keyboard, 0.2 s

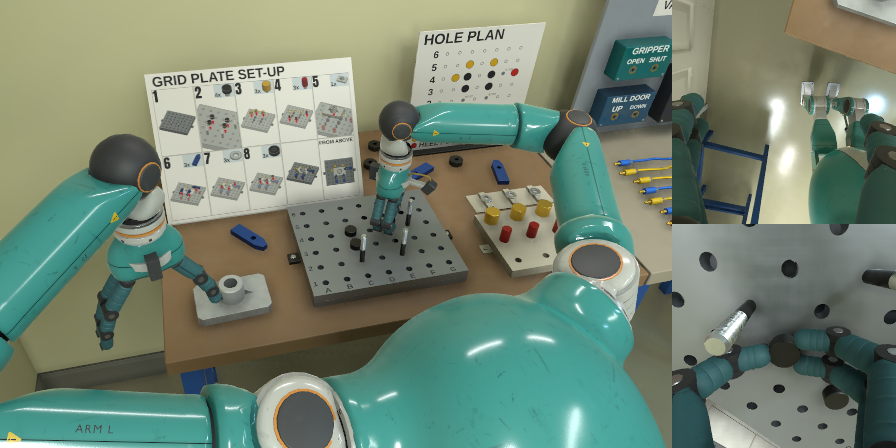R 129 750 882, 1 100 0, -39 1 -92, 16, tips 0 -18 129, 12 15 131, -12 14 131. L -214 598 508, 0 100 0, 87 1 49, 126, tips 0 75 145, 12 -74 147, -12 -74 147. Base. Camera 787, 2 65 76, 100 -3 0

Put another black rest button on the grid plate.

R> x15 index 0 -2 -1 middle 0 -2 -2
